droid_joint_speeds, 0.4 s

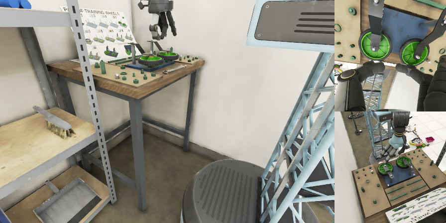R joints 0 28 -17 121 8 32 61, 584 -146 941, -2 -5 -100, 12 -99 5, 25, tips 0 -25 158, 30 124 157, 0 23 160, -30 125 157. Torso joints 524. Base. Camera 149 586 1012, 40 -78 -49, -88 -48 3

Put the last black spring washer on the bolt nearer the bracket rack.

[0.26, 0.01, 0.10, -0.05, -0.23, 0.03, -0.67, 0.84, 0.000, 0.000, 0.000, 0.000, 0.000, 0.000, 0.000, 0.000, 0.000, 0.000, 0.000, 0.000, 0.000, 0.000, 0.000, 0.000]
